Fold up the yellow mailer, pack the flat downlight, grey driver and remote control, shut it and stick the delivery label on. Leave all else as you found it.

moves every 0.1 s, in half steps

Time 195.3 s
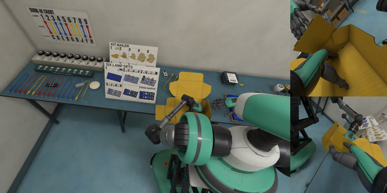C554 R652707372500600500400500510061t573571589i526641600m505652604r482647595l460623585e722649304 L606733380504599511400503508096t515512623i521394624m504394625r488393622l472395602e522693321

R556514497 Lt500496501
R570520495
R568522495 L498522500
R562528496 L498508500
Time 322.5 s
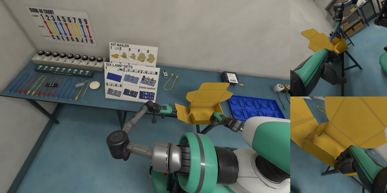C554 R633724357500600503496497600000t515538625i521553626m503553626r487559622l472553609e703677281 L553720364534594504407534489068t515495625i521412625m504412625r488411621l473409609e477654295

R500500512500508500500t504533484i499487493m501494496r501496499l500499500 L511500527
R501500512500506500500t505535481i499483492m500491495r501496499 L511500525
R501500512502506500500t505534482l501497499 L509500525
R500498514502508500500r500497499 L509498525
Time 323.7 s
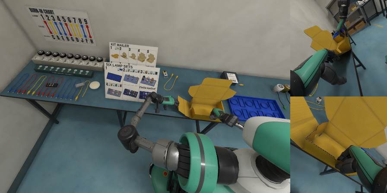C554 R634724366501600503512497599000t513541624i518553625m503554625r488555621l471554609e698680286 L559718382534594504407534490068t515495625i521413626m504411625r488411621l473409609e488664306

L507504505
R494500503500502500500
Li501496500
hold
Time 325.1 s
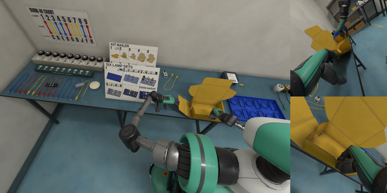C554 R634724366501600504513496599000t513541624i518553625m504553625r488554621l471554610e697680286 L559718383534594504407534490069t515495625i521412626m504411625r488411621l473409609e488665307

Li501496499
hold
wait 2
Rt509534482l503495498 L500514500500502496500
L494524503501504492500
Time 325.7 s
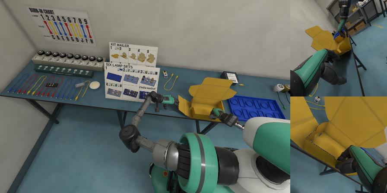C554 R634724366501600504513496599000t513541624i518553624m505553625r488554621l471553609e697680286 L559719383537593504408537490069t515495625i521411625m504411625r488411621l473409609e489665307

L493528505501504490500e513514504
L495528507501504490500
L502528504501504492500
L512524500501502494500i500497500
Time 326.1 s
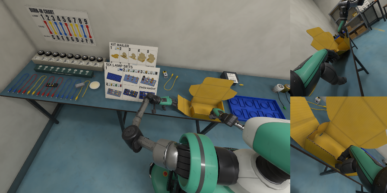C554 R634724366501600504513496599000t514541624i518553625m505553625r488554621l472553609e697680286 L558724384543590504410544493069t515495625i522409625m504413625r488411621l473409609e492669308

R498514500 L516506500i500500501
L514486502500502498500i499503501
L515478504m500499500
L519476504500502500500
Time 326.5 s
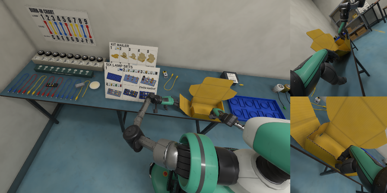C554 R634725366501600504513496599000t514541624i518553625m505553625r488554620l472552609e697681286 L561722384545589503411546494069t515495625i521410626m505413625r488411621l473409609e493670308

L523474503500502502500
L529474502500502502500
L531472504500502502500m499499500
L533472506500502502500
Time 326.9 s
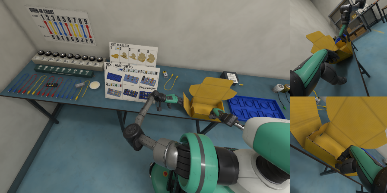C554 R634725366501600504513496599000t514541624i518553625m505553625r488554620l472552609e697681286 L568716384544590503410544495069t515495625i521411626m504412625r488411621l473409609e493669310

L537472507499504504500
L543472507499506504500m500499500
L547474506500508504500m500498500e516492528
L547476506500508504500
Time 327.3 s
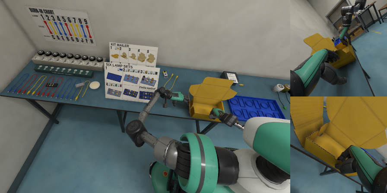C554 R634725366501600504513496599000t514541624i518553625m505553625r488554620l472552609e697681286 L577710385541591501409541500069t515495625i521411626m504411625r488411621l473409609e496668315

L549480506499508506500
L549484506499506506500
L549486506501506506500
L549488506501506508500
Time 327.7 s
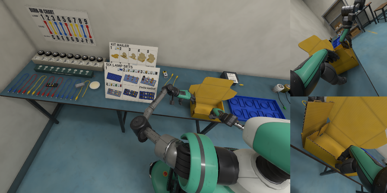C554 R634725366501600504513496599000t514541624i518553625m505553625r488554620l472552609e697681286 L587707386537593499407537504069t515495625i521411626m504411625r488411621l473409609e501667321

L545490506501508508500
L539494507501508506500
L535498508501506506500
L535498508501506508500
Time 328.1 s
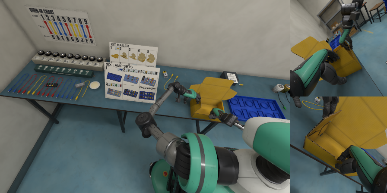C554 R634725366501600504513496599000t514541624i518553625m505553625r488554620l472552609e697681286 L595706387532595497406532509069t515495625i521411626m504411625r488411621l473409609e508667326

L531502504501504506500m501499500
Rt509533483i502483492r499499500l503496499 L528508500500504504500m501500499
L524512499500502504500i500498499
L524512499501502506500m500501500
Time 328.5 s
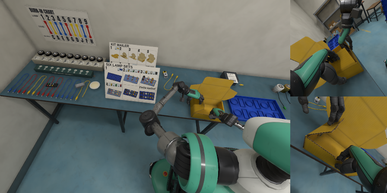C554 R634725367501600504513496599000t515541624i521553625m505553625r487554621l473552609e697681286 L600707387529596497405529512068t515495625i521414626m505411625r488411621l473409609e513667329

Ri499487494m500493497r500498499 L514508500
L506504501i501496500
Li501495500
Ri500485494l501496498 Li501495500
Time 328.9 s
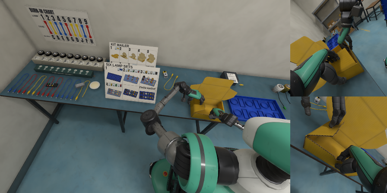C554 R634725366501600504513496599000t515541624i520553625m505553625r487554621l473552609e697681286 L602708387527596497405527512067t515495625i521414625m505412625r488411621l473409609e514667330

Li500494500
Ri499486494
Ri497489495
hold
Ri498487494
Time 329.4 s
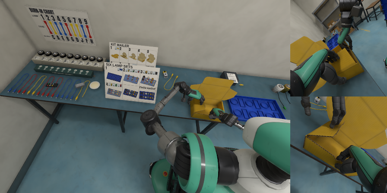C554 R634725366501600504513496599000t515541624i521553625m505554625r487554621l473552609e697681286 L602708387527596497405527512069t515495625i521411625m505412625r488411621l473409609e514667330

L509508505498502500500
L517514508498504502500
Ri499485493 L521518507500504502500
L521518507500504502500
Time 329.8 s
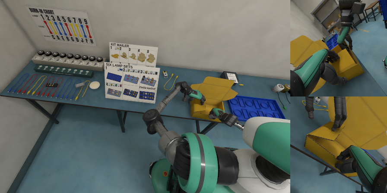C554 R634725367501600504513496599000t516542624i521554625m505554625r487554621l473552609e697681286 L604710387526596496405527514069t515495625i521410625m505412625r488411621l473409609e518667331

R498514498 L517520506i500498500
L510520503i500499500
Ri498486494r501498499 L506522501
L506522501i500502500m499499501
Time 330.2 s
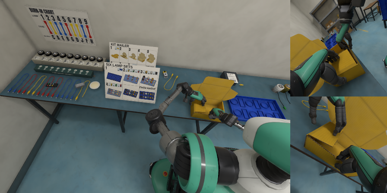C554 R634725367501600504513496599000t516542624i523554625m505554625r487554620l473552609e697681286 L607714388526596495405526515070t515495625i521409625m505412625r488411621l473409609e521668332

L506522501i500503500e504500503
L506520501
L502514504
Lm500499500
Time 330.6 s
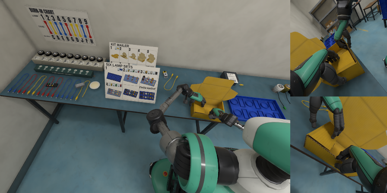C554 R634725367501600504513496599000t516542624i523554625m505554625r487554620l473552609e697681286 L608717388526596496405526515069t515495625i521411625m504412626r488411621l473409609e522669332

L500502502
hold
Lm500499500
Li500502500m500501500r500502500l500503501
L498506502500500502500t500495500i500508500m500507500r500507500l500509501
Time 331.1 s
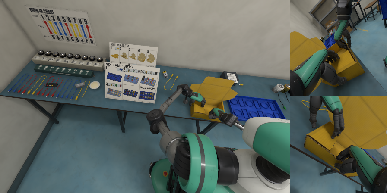C554 R634725367501600504513496599000t516542624i523554625m505554625r487554620l473552609e697681286 L608717388526596496405526515069t515495625i521411625m504411625r488411621l473410609e522669332

L498510502500500504500t500490500i500512500m500512500r500512500l500513500
Rt506532483l502496499 L497512504501500506500t500490500i500512500m500512500r500512500l500510499
L497512506501500506500t500491500i500511500m500512500r500511500l499508499
L495512507501500506500t500491500i500505500m500511500r500505500
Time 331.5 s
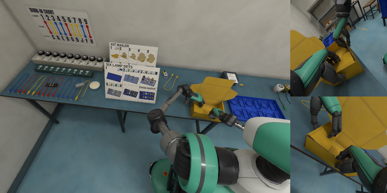C554 R634725367501600504513496599000t516542624i523554625m505554625r487554620l474552609e697681286 L608719388523597496404523516046t515484625i521425626m504421626r488426622l473425609e523669333

L495512505501500506500t500501500i500501500m500501500r500503500l500502500
R500514498 L496514502501500508500t500497499i500502499m500500499
L498516502501500510500
L500518502501500512500t501493499i500506499m500504499r500501500l500502500
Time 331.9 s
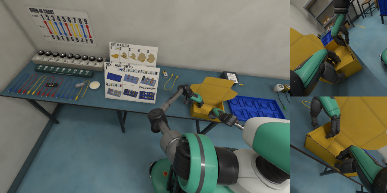C554 R634725367501600504513496599000t517542624i523554625m505554625r487554620l474551609e697681286 L607721389518598497403518516040t515480624i521427625m504424625r488428622l473427609e524668333

L500518502501500512500l500504500
L500518502502500514500i499505500m500504500
L502518502502500514500t500497499i499504500m500503500l500504500
L502518500501500512500t500497499i500504500r500501500
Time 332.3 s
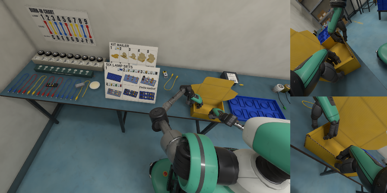C554 R634725367501600504513496599000t517542624i523554625m505554625r487554620l474551609e697681286 L607724389509600499402509516031t516476624i521431625m504428625r488429621l473431609e526667335

Rt505531484i496485493m500492496 L500518500501500512500t500497500i500504500m500502500l500503500
L500512502t500495500i500504500m500502500
L502506502500500504500t500494500i500504500m500502500r500501500
Ri500483492m500493497r501497499 Lt500493498i500505499m500503499l500502500
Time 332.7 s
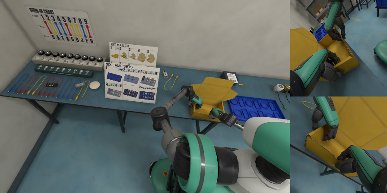C554 R633725367501600504513496599000t515542624i519554625m504554625r487554620l473551609e697681286 L606727389504600499401504516026t516474624i521434625m504431625r488430621l473434609e527667335

Lt500492498i500506499m500504500r500501500l500503500
R502516498i502482492 Lt500492498i500506499r500501500
Lt500495499i500504499m500501500
Ri503481491m501494497r500498499 Lt500498500i500501500
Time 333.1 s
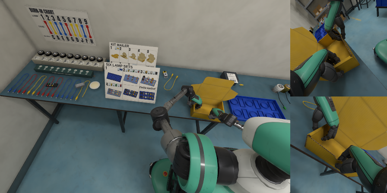C554 R633725367501600504513496599000t515542624i516554625m503554625r488553620l473551609e697681286 L606727389503600499401503516023t515473623i521436625m504434625r488431621l473436609e527667335

L502502502t500496500m500499500
L500502502500500502500t501485496i500507498m500502499r500502500
Ri499484493m500493497l500496498 L494502503t501483495m500503499
L492502503500500504500t501481494i499510497m500504499l500502500
